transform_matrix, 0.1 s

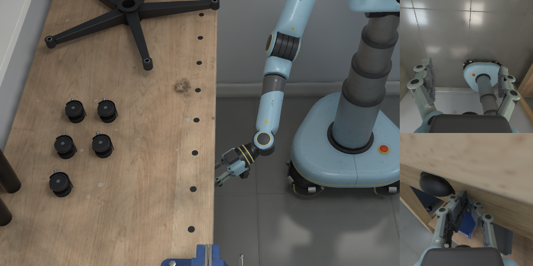R 547 -604 34, 48 -84 -25, -87 -50 0, 0. L 615 242 203, -1 0 -100, 0 -100 0, 104. Camera 1361 -505 1362, -60 -7 -80, -3 100 -6
right matrix: 0.130 -0.866 0.483 0.547 -0.216 -0.500 -0.838 -0.604 0.968 0.005 -0.252 0.034; gripper: 0.000
left matrix: 1.000 -0.001 -0.014 0.615 -0.001 -1.000 -0.002 0.242 -0.014 0.002 -1.000 0.203; gripper: 0.104

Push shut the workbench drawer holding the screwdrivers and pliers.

right matrix: 0.129 -0.871 0.474 0.545 -0.223 -0.491 -0.842 -0.589 0.966 0.003 -0.257 0.034
left matrix: 1.000 -0.001 -0.014 0.616 -0.001 -1.000 -0.001 0.240 -0.014 0.001 -1.000 0.204
